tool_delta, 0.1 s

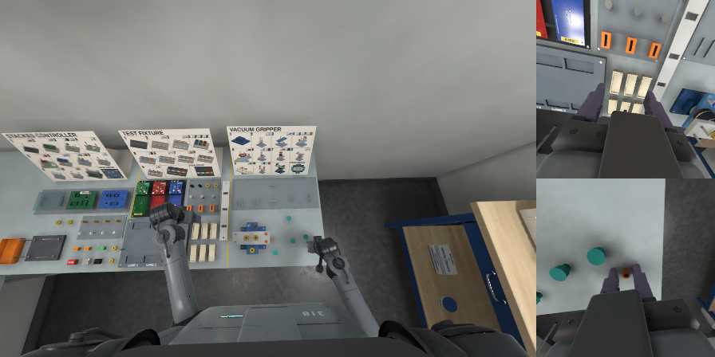R 229 963 -39, 0 100 0, 100 0 4, 28. L -353 825 76, 0 100 0, 100 0 3, 71. Base. Camera 980, 0 95 31, 100 0 0

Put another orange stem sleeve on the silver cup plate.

R500500500500500500472 L500500500 B500500500
